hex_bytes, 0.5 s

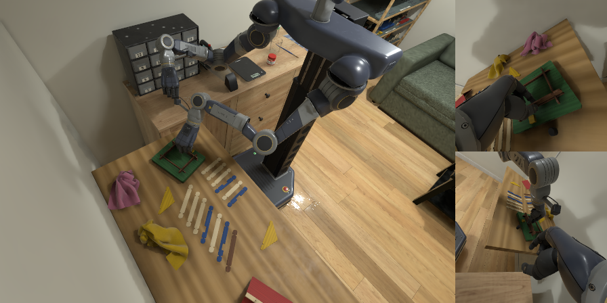R -181 771 836, 4 99 -15, 23 -16 -96, 21, tips 15 22 124, 15 72 126, 6 43 74, -10 40 66, -21 39 60. L -124 853 603, 0 100 0, 51 0 86, 0, tips 15 -39 125, 17 -54 126, 6 -43 73, -9 -40 65, -22 -39 59. Base. Camera 904, 7 82 57, 100 -8 0

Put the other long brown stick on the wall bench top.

800800800800800800C898008008008008008008008008008008008008008008007FC7FC72B800800800FFF8008008008008008008008007F27F37FD7F68008007F3800800800
